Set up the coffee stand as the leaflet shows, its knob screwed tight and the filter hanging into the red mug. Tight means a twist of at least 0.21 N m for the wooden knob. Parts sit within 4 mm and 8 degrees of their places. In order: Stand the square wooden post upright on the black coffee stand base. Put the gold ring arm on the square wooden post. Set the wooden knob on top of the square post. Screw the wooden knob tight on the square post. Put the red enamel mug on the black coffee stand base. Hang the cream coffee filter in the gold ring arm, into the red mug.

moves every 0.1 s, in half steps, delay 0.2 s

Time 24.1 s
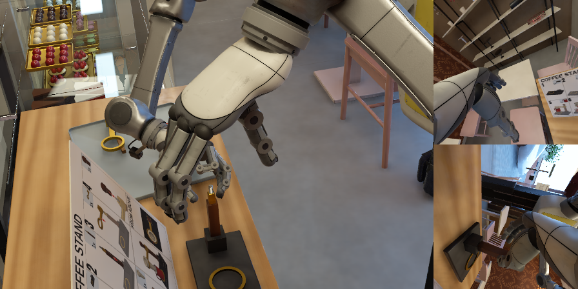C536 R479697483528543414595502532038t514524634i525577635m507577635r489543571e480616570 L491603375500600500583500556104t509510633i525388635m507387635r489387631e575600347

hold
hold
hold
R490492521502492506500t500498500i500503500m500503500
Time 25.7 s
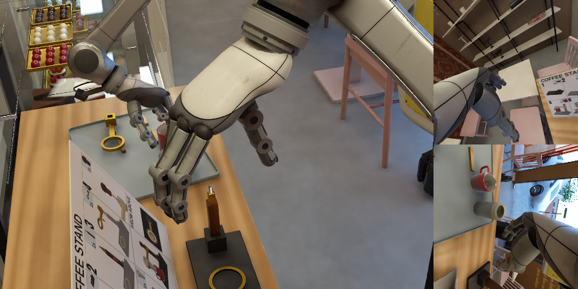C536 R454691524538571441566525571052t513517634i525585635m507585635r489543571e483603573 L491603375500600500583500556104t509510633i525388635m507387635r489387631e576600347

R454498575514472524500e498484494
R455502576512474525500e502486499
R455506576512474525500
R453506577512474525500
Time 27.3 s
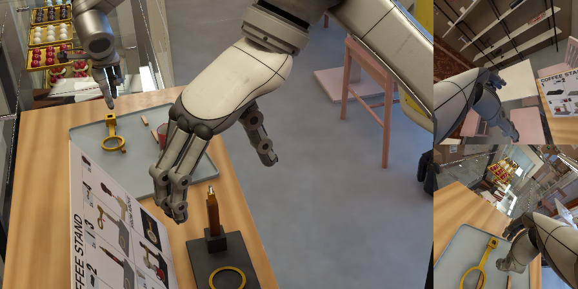C536 R415704587506599488486513598052t513517634i525585635m507585635r489543571e488602580 L491603375500600500583500556104t509510633i525388635m507387635r489387631e576600347

hold
hold
hold
R504516502
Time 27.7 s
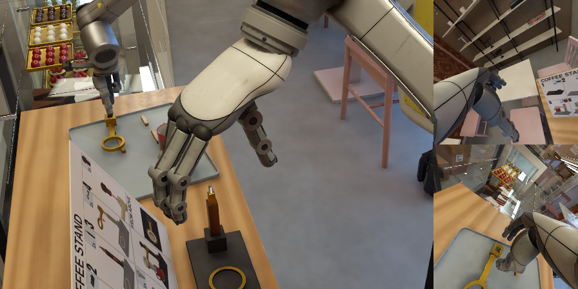C536 R413711591502599490482510598052t513517634i525585635m507585635r489543571e486604579 L491603374500600500583500556104t509510633i525388635m507387635r489387631e576600347

R501536502500498500500
R502544499
R502538499
R504520499
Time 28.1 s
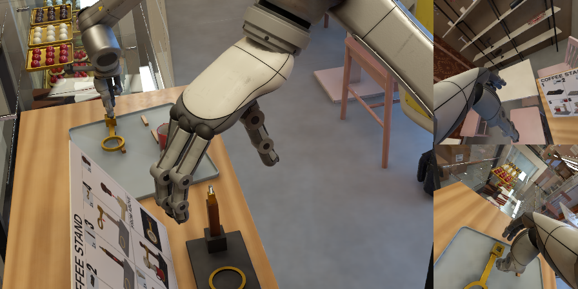C536 R413716591502599490481510598052t513517634i525585635m507585635r489543571e484609577 L491603375500600500583500556104t509510633i525388635m507387635r489387631e576600347

R504504499
hold
R504496499
Rt500502500i500499500m500498500
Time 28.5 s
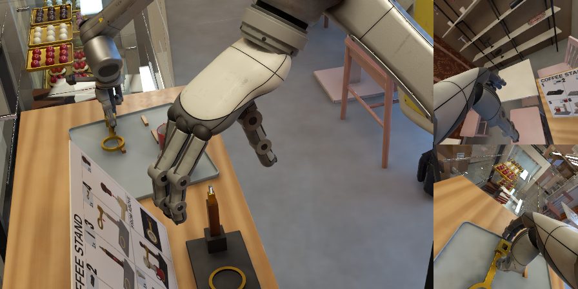C536 R413720591502599490481510598052t513517634i525585635m507585635r489543571e484611576 L491603375500600500583500556104t509510633i525388635m507387635r489387631e576600347

Rt501505500i500495500m500495500
Rm500495500
Rt501504500i500495500m500495500
Rt501503500i500495500m500495500
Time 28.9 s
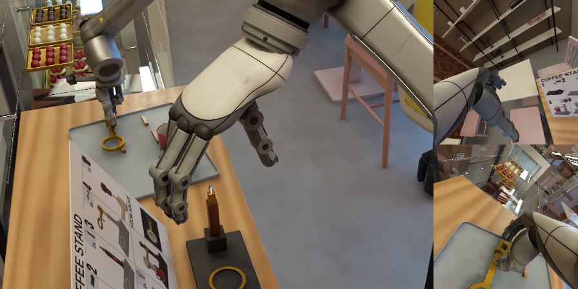C536 R413720591502599490481510598049t513518634i525583635m507583635r489543571e484611576 L491603374500600500583500556104t509510633i525388635m507387635r489387631e576600347

Rt500503500m500495500
Rt500503500i500496500m500495500
Rt500503500i500496500m500495500
Rt501503500i500496500m500495500
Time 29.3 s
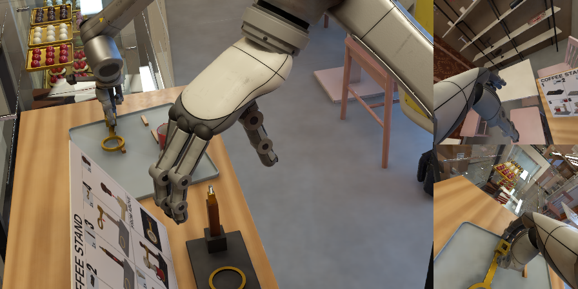C536 R413720591502599490481510598036t514523634i525576635m507575635r489543571e484611576 L491603375500600500583500556104t509510633i525388635m507387635r489387631e576600347

Rt501503500i500496500m500495500
Rt501503500i500496500m500495500
Rt500503500i500496500m500499499
Rt500499500i500495500m500500499
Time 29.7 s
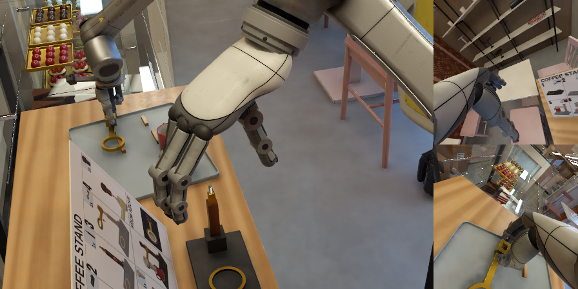C536 R413720591502599490481510598028t515527634i525571635m507570636r489543571e484611576 L491603375500600500583500556104t509510633i525388635m507387635r489387631e576600347

Rt500501500i501500500m500498499
Rt501515496i499493497m499490497r500500498
Rt503532490i498486495m499484494r500500497
R502494499t505541483i497481493m499480491r500500497
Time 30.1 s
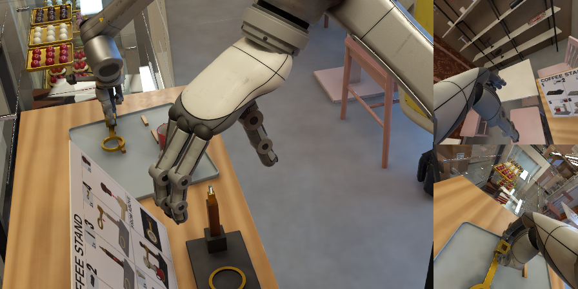C536 R413720591502599490481510598025t515527634i526569635m507568635r489543571e484611576 L491603375500600500583500556104t509510633i525388635m507387635r489387631e576600347

R503476501t505540483r500500497
R503458501t505540483i497480493m498479491r500500497
R504452499t505540483r500500497
R505456497t505539483m498479490r500500497
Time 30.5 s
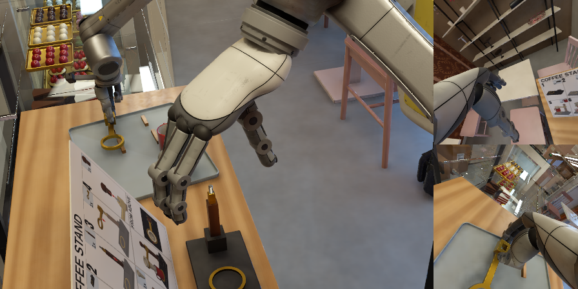C536 R413717591502600490481510598022t515530634i525568635m508568635r489543567e485608577 L491603375500600500583500556104t509510633i525388635m507387635r489387631e576600347

R506472498t505540482i498480492r500501497
Rt505540482r500501497
R503496501t504540482r500501497
Rt504540482r500501498
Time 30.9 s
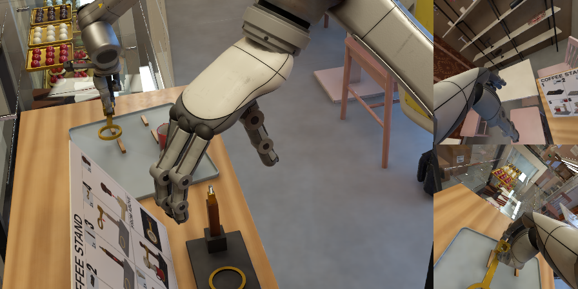C536 R413711591502600490481510598022t515529634i526567635m506567635r489544563e486605579 L491603374500600500583500556104t509510633i525388635m507387635r489387631e576600347

R505492497t504540482
R516476477t504540482r500502499
R530458455t504540482
R541442436t504540482
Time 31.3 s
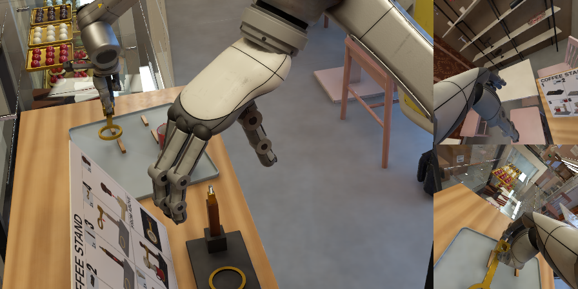C536 R414710590502600490481510598022t515529634i526567635m507567635r489545561e487603579 L491603375500600500583500556104t509510633i525388635m507387635r489387631e576600347

R549434426t504540482
R552432419t504540482
R553434418t504540482
R552438416499498498500t504540482e511470502
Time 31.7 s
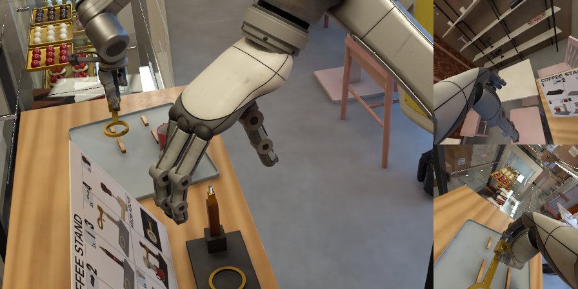C536 R421700577501600491481510598022t515529634i526567635m507567635r489547560e491596583 L491603374500600500583500556104t509510633i525388635m507387635r489387631e576600347

R552440416t504540482
R556442414t504540482
R557444413t504540482
R558446410t504540482
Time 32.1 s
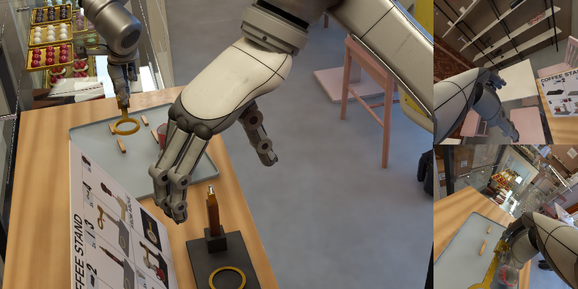C536 R431687560501600491480509597022t515529634i526567635m507567635r489547560e495590585 L491603375500600500583500556104t509510633i525388635m507387635r489387631e576600347

R559450409501498497500t504540482
R560456406t504540482
R560460406t504540482e472484459
R559464405t504540482e468484449
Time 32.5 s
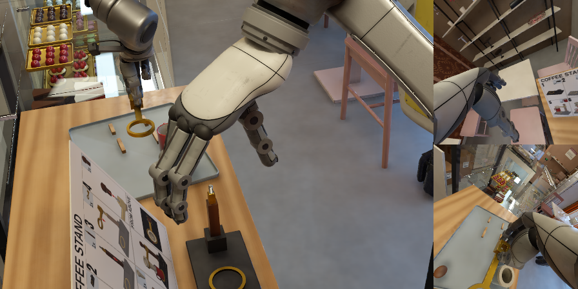C536 R444676539501600491479509597022t515529634i526567635m506567635r489547560e494586582 L491603375500600500583500556104t509510633i525388635m507387635r489387631e576600347

R560468404t504540482e465486444
R560474404499498498500t504540482m499479489e463488438
R561478401t504540482
R561482401t504540482
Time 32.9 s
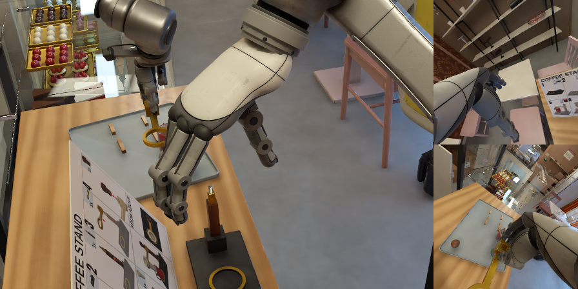C536 R455670520501600491478509597022t515529634i526567635m507567635r489547560e488583572 L491603374500600500583500556104t509510633i525388635m507387635r489387631e576600347

R563486400t504540482
R564492401499498498500t504540482e462494405
R565500403t504540482e466496395
R565506403t504540482
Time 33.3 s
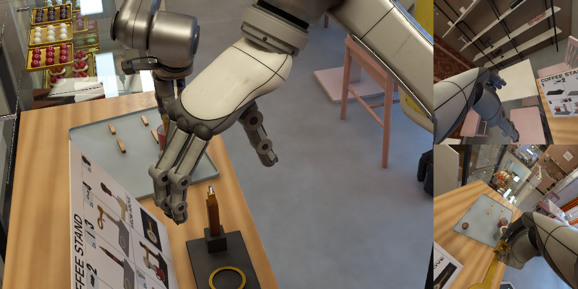C536 R467668499501600492478509597022t515529634i526567635m507567635r489547560e479581555 L491603374500600500583500556104t509510633i525388635m507387635r489387631e575600347

R562512403t504540482
R558518410499498498500t504540482
R549526423t503540482
R535536448t503540482
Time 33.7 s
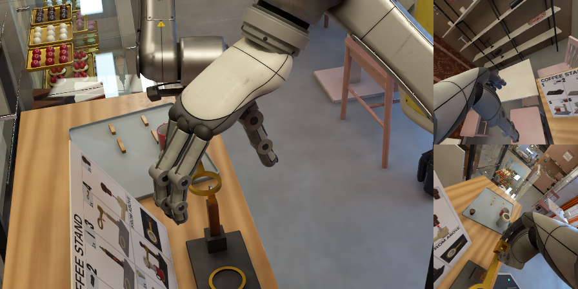C536 R477670482501600492477508597022t515529634i526567635m507567635r489547560e475582539 L491603374500600500583500556104t509510633i525388635m507387635r489387631e575600347

R520540472t503540482e492524452
R510528491t503540482
Rt503540482
R504498502499500498500t503540482
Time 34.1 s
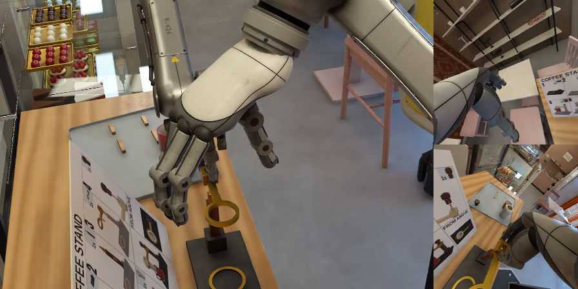C536 R483678472502600492476508597022t515529634i526567635m507567635r489547560e471587523 L491603374500600500583500556104t509510633i525388635m507387635r489387631e575600347

Rt503540482
Rt503540482
R501504502t503540482
R499512503497502499500t503540482
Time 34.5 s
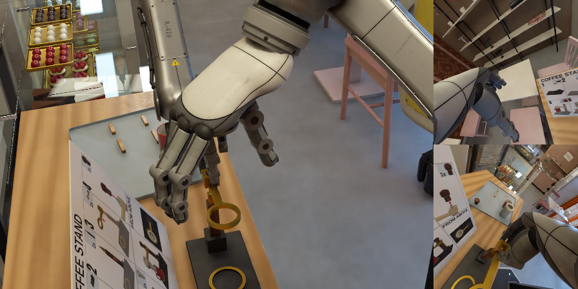C536 R483678472503600492477508597022t515529634i526567635m507567635r489547560e471587523 L491603374500600500583500556104t509510633i525388635m507387635r489387631e575600347

R502522503t503540482
R504524502500502500500t503540482
R503522501t503540482
R502516499t503540482
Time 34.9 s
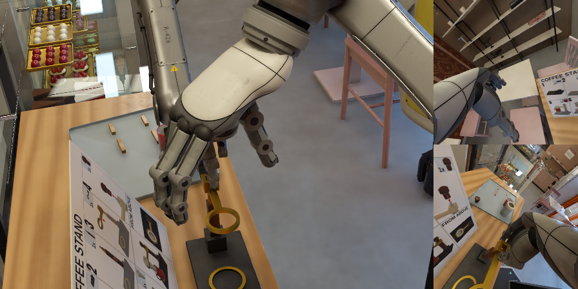C536 R483683473503600491478509597022t515529634i526567635m507567635r489547560e471590522 L491603374500600500583500556104t509510633i525388635m507387635r489387631e576600347

R503516501t503540482
R503516501t503540482
R503520501t503540482
R503522501t503540482
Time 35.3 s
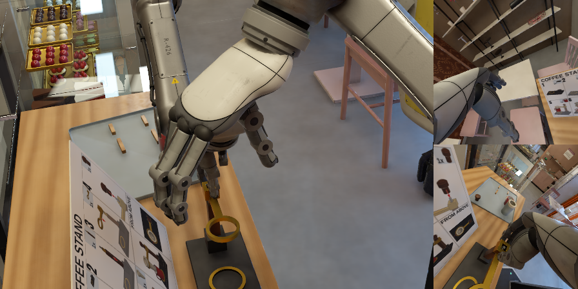C536 R483687472503600492478509597022t515529634i526567635m507567635r489547560e470592521 L491603374500600500583500556104t509510633i525388635m507387635r489387631e575600347

R503514501t503540482
Rt503540482
Rt503540482
Rt503540482
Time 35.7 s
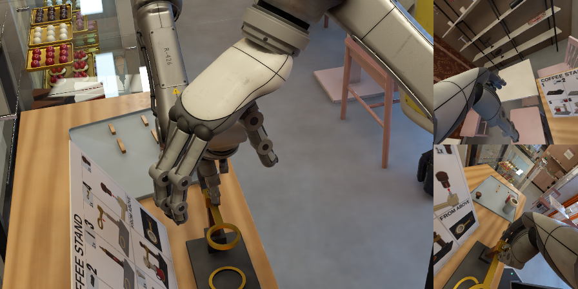C536 R483690472503600492478509597022t515529634i526567635m507567635r489547560e470595520 L491603374500600500583500556104t509510633i525388635m507387635r489387631e575600347

R503500501t502531489i497486495m499484492
Rt500511498i499495499m500494498
Rt500499500i501500500m500501500
Ri501501500
Rt500500499i500501500m500501500
Ri500501500m500501500
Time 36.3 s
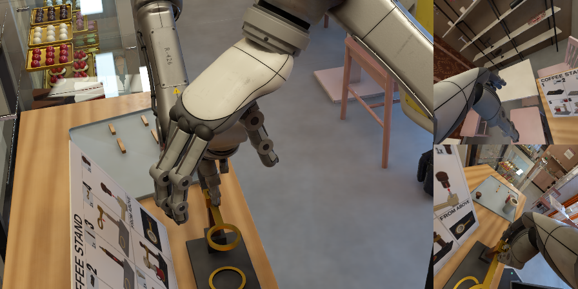C536 R483690472503600492478509597025t515527634i526568635m507568635r489547560e470595520 L491603374500600500583500556104t509510633i525388635m507387635r489387631e575600347

Rt500499500i500503500m500503500
Rt499496500i500508500m500508500r500499503
Rt499493500i500510500m500511500r500499506
Rt499495500m500508500r500499506
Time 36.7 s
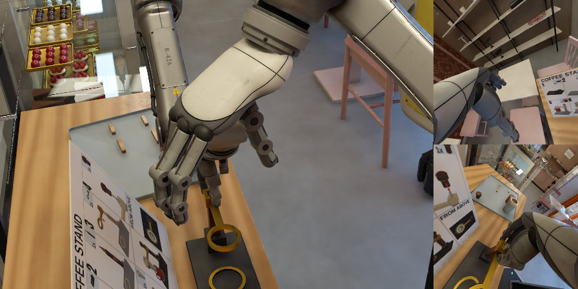C536 R483691472503600491478509597028t515526634i526570635m507570635r489547560e469595520 L491603374500600500583500556104t509510633i525388635m507387635r489387631e575600347

Rt500499500r500499506
Rr500498505
R501494502r500498504
R501476502i499500500
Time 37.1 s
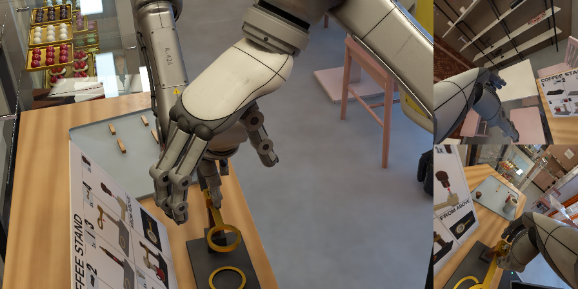C536 R483691472503600491478509597043t514521634i526580635m507580635r489545568e469595520 L491603374500600500583500556104t509510633i525388635m507387635r489387631e575600347

R504458502
R504452502
R503456501
R502474499
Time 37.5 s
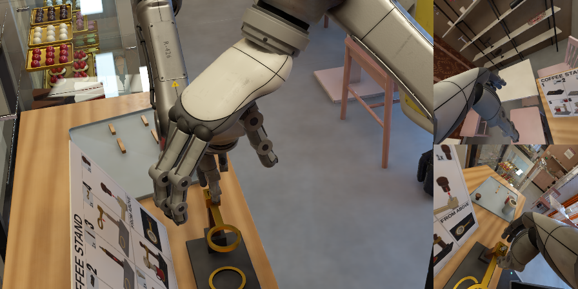C536 R483685473503600491478509597042t514522634i525580635m507580635r489543571e470591523 L491603374500600500583500556104t509510633i525388635m507387635r489387631e575600347

R502490499
hold
hold
hold
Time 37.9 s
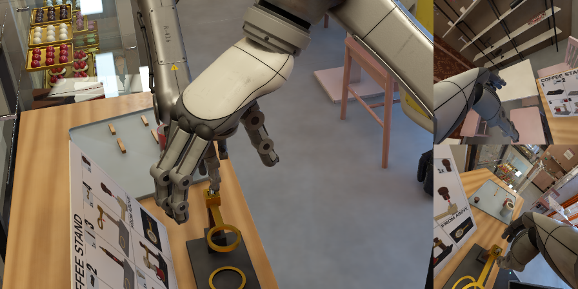C536 R483681472503600491478509597042t514522634i525580635m507580635r489543571e471589523 L491603374500600500583500556104t509510633i525388635m507387635r489387631e575600347

hold
R502498503
R502500503
hold
hold
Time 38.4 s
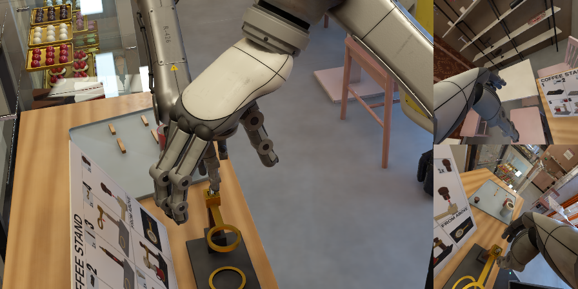C536 R483681473503600491478509597042t514522634i525580635m507580635r489543571e471589524 L491603374500600500583500556104t509510633i525388635m507387635r489387631e575600347

hold
R488482511501490502500t499496500i500504500m500504500
R473466521501478502500t499495500i500505500m500505500e509470528
R462456530501470502500
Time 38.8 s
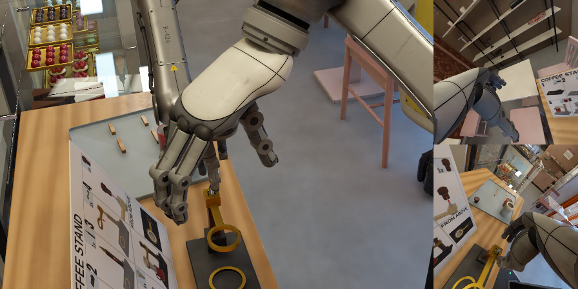C536 R482680473503600492475509597044t514521634i525580635m507581635r489543571e471588525 L491603374500600500583500556104t509510633i525388635m507387635r489387631e575600347

R457454534501466502500
R453454537502462503500
R453458537502462503500
R453464537502462503500
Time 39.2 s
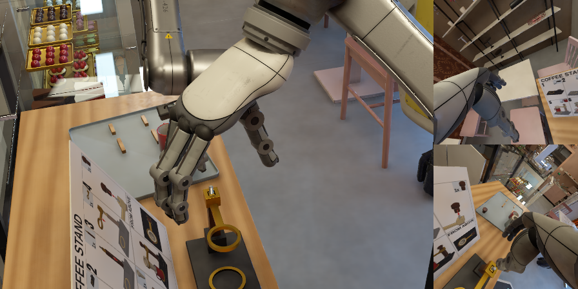C536 R473671480504600493453508588052t513517634i525584635m507585635r489543571e474581536 L491603374500600500583500556104t509510633i525388635m507387635r489387631e575600347

R453470537501462504500
R453478537501462504500
R453484537501462504500
R451492538502462503500
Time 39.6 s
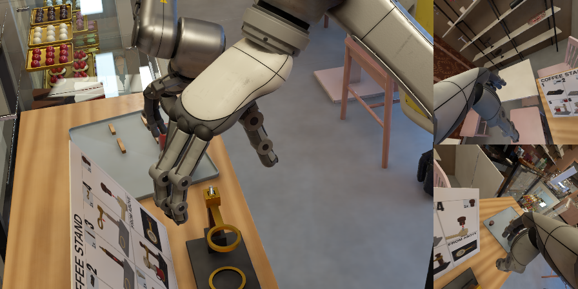C536 R463665487504600495433506574052t513517634i525584635m507585635r489543571e478578547 L491603374500600500583500556104t509510633i525388635m507387635r489387631e575600347

R453502537502464503500e521500553
R453512537501464504500
R453520534499462503500
R453528537499462503500
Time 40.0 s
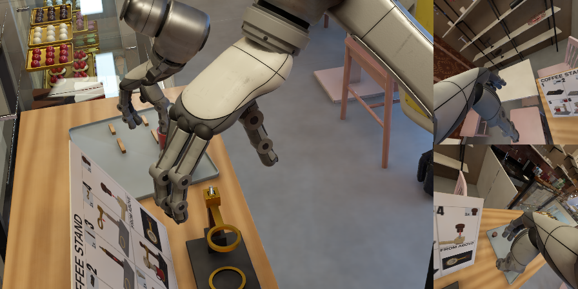C536 R453665495503600497415504553052t513517634i525584635m507585635r489543571e483578561 L491603375500600500583500556104t509510633i525388635m507387635r489387631e575600347

R453536537501462504500
R454544536501462504500
R454554536499462503500
R453566537499464503500
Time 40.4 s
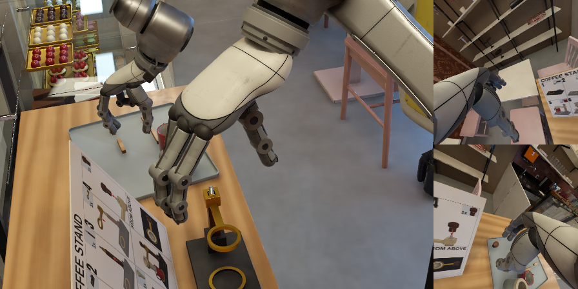C536 R441673504502600499403503523052t513517634i525585635m507585635r489543571e489583574 L491603375500600500583500556104t509510633i525388635m507387635r489387631e575600347

R453576537499462503500
R453584537498462504500
R454590536498464504500e483528490
R461590531498468504500
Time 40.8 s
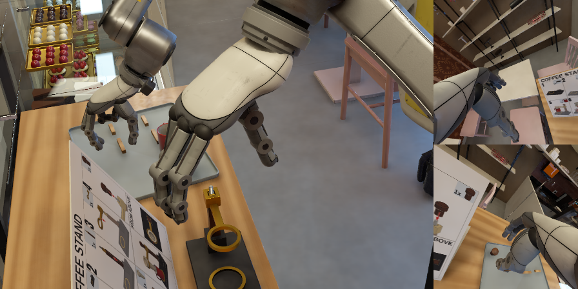C536 R431686511502600500400502499052t513517634i525585635m507585635r489543571e490587577 L491603374500600500583500556104t509510633i525388635m507387635r489387631e576600347

R468584524499474503500
R481572515499484503500
R493558507498492501500
R501532502
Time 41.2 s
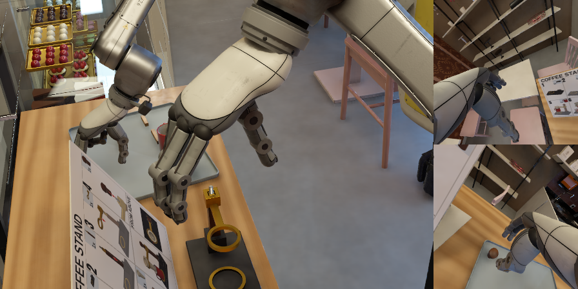C536 R423706518500600501403501477052t513517634i525585635m507585635r489543571e485595574 L491603375500600500583500556104t509510633i525388635m507387635r489387631e576600347

R502510499
R502498499499500503500
hold
R504498499
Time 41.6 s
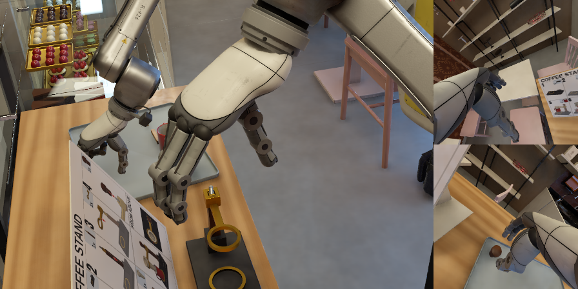C536 R422710518500600500403500475052t513517634i525585635m507585635r489543571e483597573 L491603375500600500583500556104t509510633i525388635m507387635r489387631e576600347

hold
R504500499
R503516498
R503534498
R503542498500502500500
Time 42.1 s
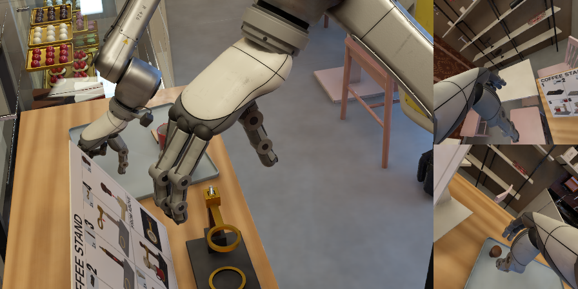C536 R422710518500600500403500475052t513517634i525585635m507585635r489543571e484597573 L491603374500600500583500556104t509510633i525388635m507387635r489387631e576600347

R503538498
R504522499
R504506499
hold
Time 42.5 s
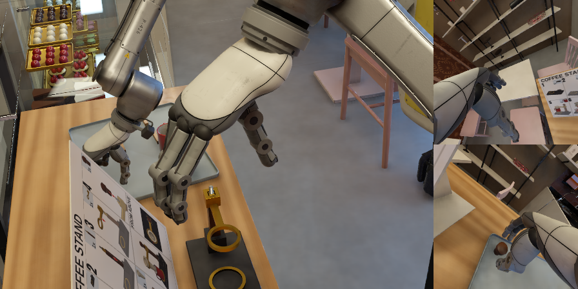C536 R422719517500600500403500476052t513517634i525585635m507585635r489543571e481603570 L491603374500600500583500556104t509510633i525388635m507387635r489387631e576600347

hold
hold
hold
hold
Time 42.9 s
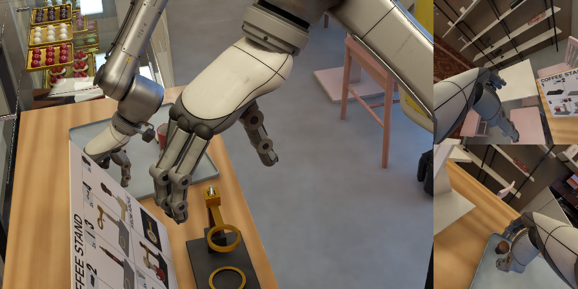C536 R422720517500600500403500476052t513517634i525585635m507585635r489543571e481603570 L491603375500600500583500556104t509510633i525388635m507387635r489387631e576600347

R503496498
R503496498
hold
hold
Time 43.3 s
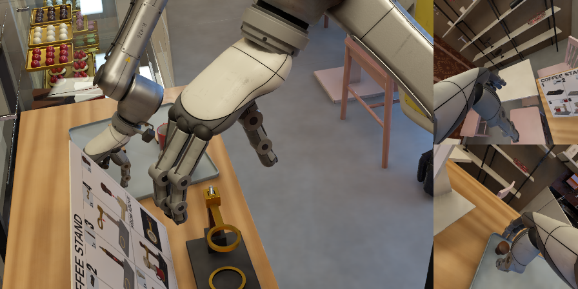C536 R422719517500600500403500476052t513517634i525585635m507585635r489543571e481603570 L491603375500600500583500556104t509510633i525388635m507387635r489387631e576600347

Rt501505500i500497500m500496500
Rt501508500i500493500m500493500
Rt502511500i500490500m500490500
Rt502511500i500489500m500489500
Rt499500500i500499500m500499500
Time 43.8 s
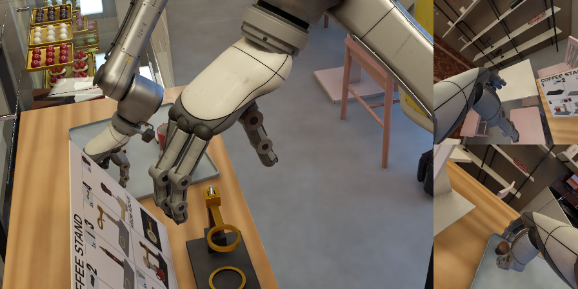C536 R422719517500600500403500476038t514524634i525578635m507578635r489543571e481603570 L491603374500600500583500556104t509510633i525388635m507387635r489387631e576600347

Rt500509498i500495499m500495498r500500499
Rt500499500i500499500m500498500r500500501
Rt500502500i500496500m500495500
Rt499496501i500497501m500502501r500500501
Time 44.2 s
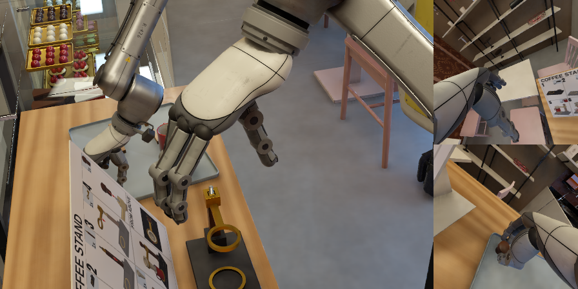C536 R422719517500600500403500476027t515530633i525573635m507573635r489543571e481603570 L491603374500600500583500556104t509510633i525388635m507387635r489387631e576600347

Rt501511498i499495499m500495498r500500498
Rt502522494i499491497m500491496r500500497
Rt501517495i499493497m500492497r500500497
R503488501t501516495i499491497m500492497r500500497
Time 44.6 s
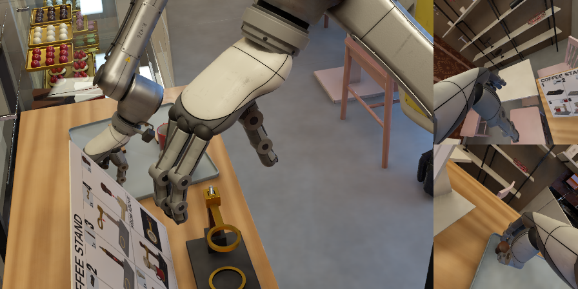C536 R422719517500600500403500476023t515532634i525570635m507570635r489543570e481603570 L491603374500600500583500556104t509510633i525388635m507387635r489387631e576600347

R504470499t501517495i499490497m499491497r500500497
R504456499t501518495m499490497r500500497e506472501
R504456499t501517495m499491497r500500497
R504468499t501516495i499492498m500492497r500501497
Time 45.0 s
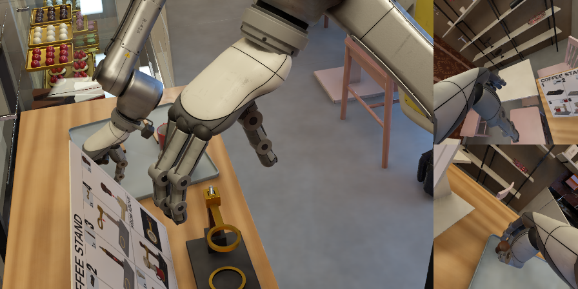C536 R422715517500600500403500476022t516532634i526569635m506570635r489543566e482600571 L491603375500600500583500556104t509510633i525388635m507387635r489387631e576600347

R503484498t501515496r500501497
R502494499t500514496i499493498m500493497r500501497
Rt500513496i498494498r500501498
Rt500512497m500494498r500501498
